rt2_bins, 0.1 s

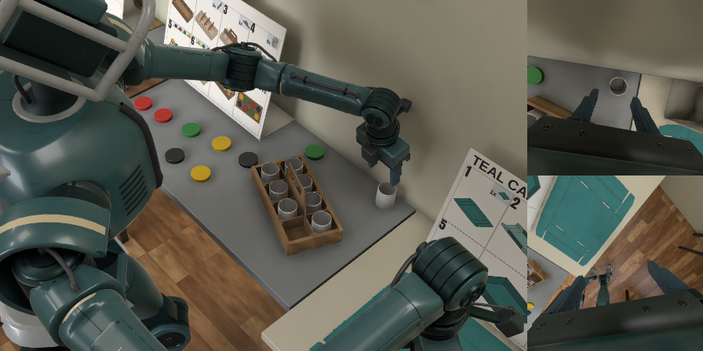R 500 -344 343, 0 0 -100, 0 -100 0, 110. L 609 222 111, 19 13 -97, 54 -84 0, 57. Base. Camera 269 -727 1124, 6 68 -73, 100 -8 1

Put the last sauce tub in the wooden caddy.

0 128 128 128 128 128 128 0 130 129 122 128 128 128 122 128 128 128
